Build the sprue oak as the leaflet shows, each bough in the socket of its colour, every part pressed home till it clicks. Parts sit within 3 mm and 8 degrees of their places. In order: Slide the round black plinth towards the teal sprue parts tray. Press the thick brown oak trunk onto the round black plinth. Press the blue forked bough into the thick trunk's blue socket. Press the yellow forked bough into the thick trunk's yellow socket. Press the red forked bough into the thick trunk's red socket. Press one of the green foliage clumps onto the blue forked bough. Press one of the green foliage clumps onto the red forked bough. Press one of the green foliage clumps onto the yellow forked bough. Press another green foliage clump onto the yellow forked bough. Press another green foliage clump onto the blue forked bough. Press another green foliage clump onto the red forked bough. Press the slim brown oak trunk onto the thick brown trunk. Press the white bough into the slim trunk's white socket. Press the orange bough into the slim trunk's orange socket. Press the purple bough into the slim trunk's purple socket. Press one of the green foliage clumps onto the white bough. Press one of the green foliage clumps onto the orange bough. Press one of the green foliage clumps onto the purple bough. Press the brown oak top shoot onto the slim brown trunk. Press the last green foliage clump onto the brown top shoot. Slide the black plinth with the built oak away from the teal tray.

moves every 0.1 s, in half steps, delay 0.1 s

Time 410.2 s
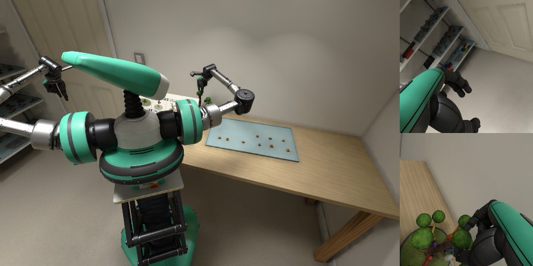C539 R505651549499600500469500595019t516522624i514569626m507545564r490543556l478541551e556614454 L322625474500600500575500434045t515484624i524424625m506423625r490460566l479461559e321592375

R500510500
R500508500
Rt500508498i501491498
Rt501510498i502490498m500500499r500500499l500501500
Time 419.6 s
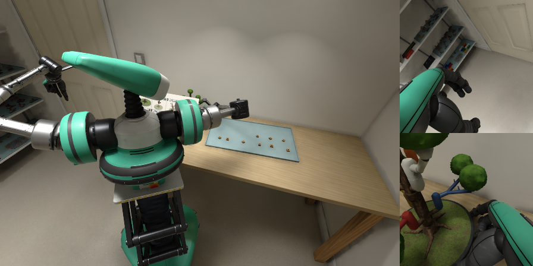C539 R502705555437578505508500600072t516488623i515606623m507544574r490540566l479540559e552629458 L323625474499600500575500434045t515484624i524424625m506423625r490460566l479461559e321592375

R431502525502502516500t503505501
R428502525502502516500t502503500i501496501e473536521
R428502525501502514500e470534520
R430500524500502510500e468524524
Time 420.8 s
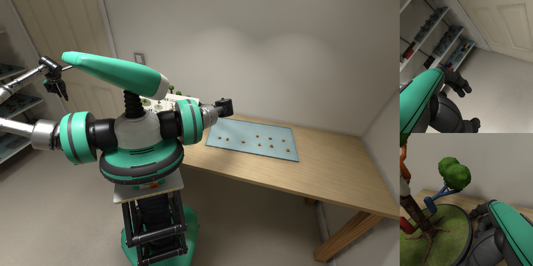C539 R468705567427568507510500599067t516489622i515599625m507544574r490540566l479540559e535635473 L323625474499600500575500434045t515484624i524424625m506423625r490460566l479461559e321592375

R482500506i501493502
R485500504
hold
Rt501503500
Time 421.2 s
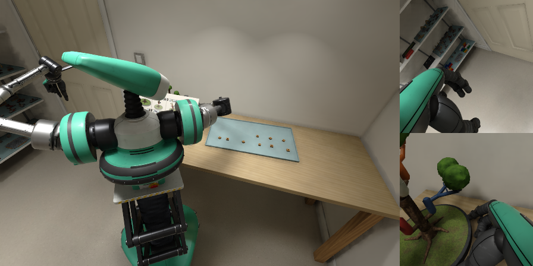C539 R466705568427568508510500599066t516489623i516598626m507544574r490540566l479540559e534635474 L323625474499600500575500434045t515484624i524424625m506423625r490460566l479461559e321592375

Ri500495501
hold
Ri500496501
Rt502503501i500497500
Rt503503501
Ri501498500
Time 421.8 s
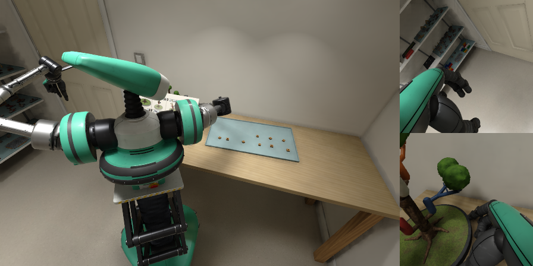C539 R466705568427568508510500599066t515490622i515598626m507544574r490540566l479540559e534635474 L322625474499600500575500434045t515484624i524424625m506423625r490460566l479461559e321592375

hold
hold
Rt503502500
Ri500496501
hold
Ri501495501
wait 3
Ri501495502
hold
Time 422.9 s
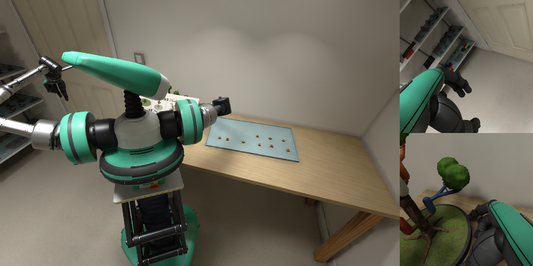C539 R466705568427568507510500599066t516490622i516598626m507544574r490540566l479540559e534635474 L323625474499600500575500434045t515484624i524424625m506423625r490460566l479461559e321592375

Ri500494501
Ri500495501
Ri500497500
hold
Ri501498500
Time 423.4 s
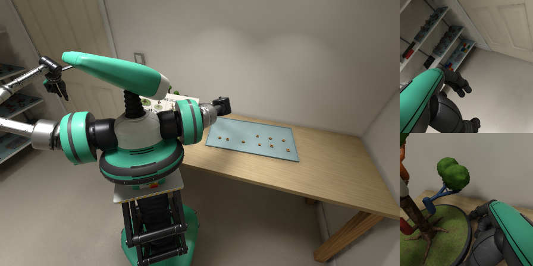C539 R466705568427568508510500599065t516490622i515597626m507544574r490540566l479540559e534635474 L323625474499600500575500434045t515484624i524424625m506423625r490460566l479461559e321592375

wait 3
Ri501496501
Ri500496501
hold
R496500501i500495501
R510496497
R528490494
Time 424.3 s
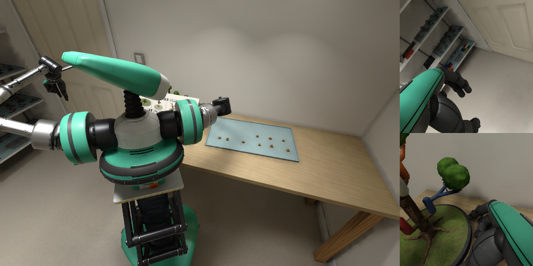C539 R466705568427568507510500599065t516490622i515597626m507544574r490540566l479540559e534635474 L322625474499600500575500434045t515484624i524424625m506423625r490460566l479461559e321592375

R553482490502492496500
R572474485504482489500t498498501i500507499
R576464477509464478500t497497501i500511498e538492471
R565454473514448472500t498497500i500510498e528482481
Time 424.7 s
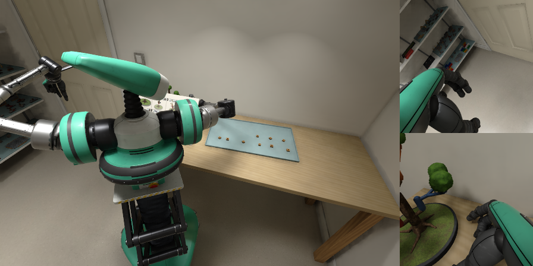C539 R477701566431572503502498600066t517490623i515598626m507544574r490540566l479540559e540635469 L322626474500600500575500434045t515484624i524424625m506423625r490460566l479461559e320592375

R554448471518440468500
R548452471521438469500t499499500
R545450470525438470500
R544452469528438474500
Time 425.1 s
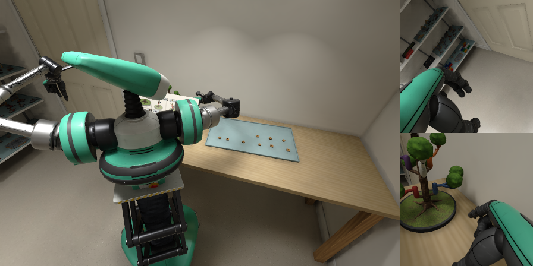C539 R490690558453588489455487588071t515488623i515603625m507544574r490540566l479540559e546631465 L322626474500600500575500434045t515484624i524424625m506423625r490460566l479461559e320592375

R547452466530438477500
R547454466531438481500
R549454465533438484500
R550454464534438489500
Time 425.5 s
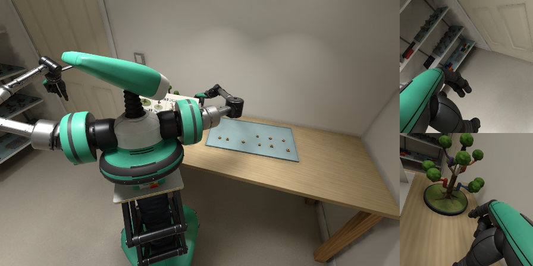C539 R499682553469595492424480562071t515488623i515603625m507544574r490540566l479540559e548629463 L322625474500600500575500434045t515484624i524424625m506423625r490460566l479461559e321592375

R552454463535440493500
R550456464532446496500
R535470476520464500500
hold
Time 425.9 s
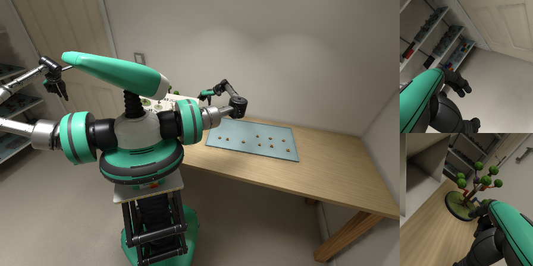C539 R510673546475597505406474521071t515488623i515603625m507544574r490540566l479540559e552626459 L322625474500600500575500434045t515484624i524424625m506423625r490460566l479461559e321592375

R499500498500496500500
hold
hold
R502498499
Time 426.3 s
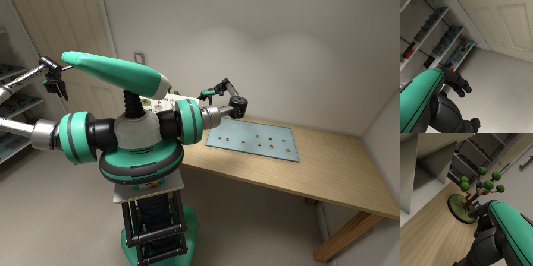C539 R510673545474597505405474519071t515488623i515603625m507544574r490540566l479540559e552626460 L322626474500600500575500434045t515484624i524424625m506423625r490460566l479461559e321592375

hold
hold
hold
hold
hold
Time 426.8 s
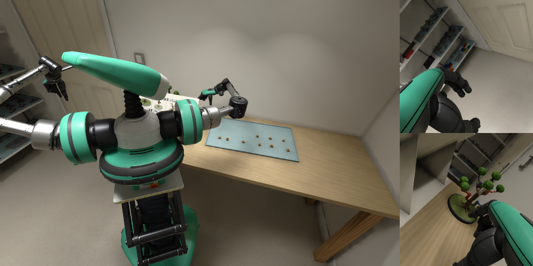C539 R510673545474597505405474519071t515488623i515603625m507544574r490540566l479540559e552626460 L322625474500600500575500434045t515484624i524424625m506423625r490460566l479461559e321592375

hold
hold
hold
hold
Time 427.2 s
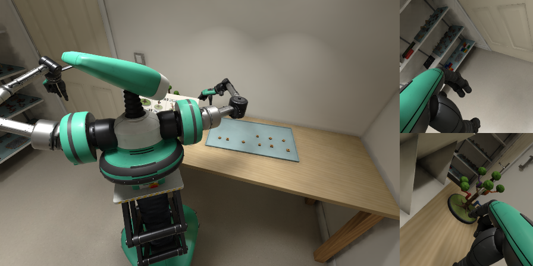C539 R510673545474597505405474519071t515488623i515603625m507544574r490540566l479540559e552626460 L322625474500600500575500434045t515484624i524424625m506423625r490460566l479461559e321592375

done
